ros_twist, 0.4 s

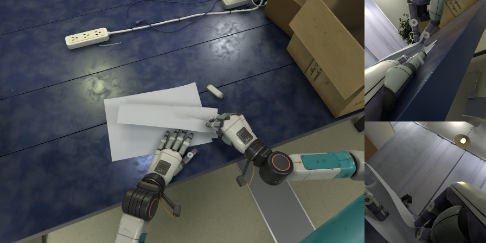R 564 -24 785, 73 29 -61, 57 22 79, 0, tips 14 42 123, 24 51 120, 5 50 124, -8 28 64, -17 31 56. L 520 98 694, 29 -35 -89, -63 63 -45, 26, tips 56 -103 75, 27 -140 92, 4 -150 97, -18 -143 91, -40 -121 80. Camera 208 242 1596, 43 -20 -88, -37 -93 4

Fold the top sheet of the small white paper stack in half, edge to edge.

right_twist: {linear: {x: -0.007, y: 0.002, z: -0.008}, angular: {x: 0.00, y: 0.00, z: 0.00}}
right_gripper: {position: 0.000}
right_thumb: {thumb_x: 0.000, thumb_y: 0.000, thumb_z: 0.000}
right_index: {index_x: 0.000, index_y: 0.000, index_z: 0.000}
right_middle: {middle_x: 0.000, middle_y: 0.000, middle_z: 0.000}
right_ring: {ring_x: 0.000, ring_y: 0.000, ring_z: 0.000}
right_little: {little_x: 0.000, little_y: 0.000, little_z: 0.000}
left_twist: {linear: {x: 0.000, y: 0.000, z: 0.000}, angular: {x: 0.00, y: 0.00, z: 0.00}}
left_gripper: {position: 0.024}
left_thumb: {thumb_x: -0.004, thumb_y: -0.001, thumb_z: -0.003}
left_index: {index_x: -0.001, index_y: 0.001, index_z: 0.002}
left_middle: {middle_x: 0.002, middle_y: 0.002, middle_z: 0.000}
left_ring: {ring_x: 0.000, ring_y: 0.000, ring_z: 0.000}
left_little: {little_x: 0.000, little_y: 0.000, little_z: 0.000}
